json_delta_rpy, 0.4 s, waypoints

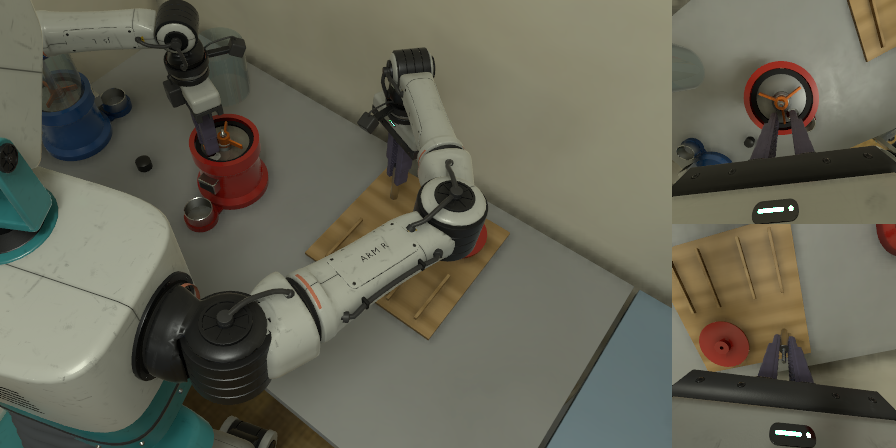R 580 -294 81, 0 0 -100, 65 76 0, 15. L 494 49 138, 0 0 -100, -65 -76 0, 22. Base. Camera -147 -428 996, 53 19 -83, 33 -94 0

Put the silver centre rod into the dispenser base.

{"right": {"position": {"x": -0.8, "y": 5.5, "z": 36.9}, "rotation": {"roll": 0.1, "pitch": -0.1, "yaw": 0.0}, "grip": 0.00}, "left": {"position": {"x": 1.6, "y": 8.0, "z": 26.0}}}
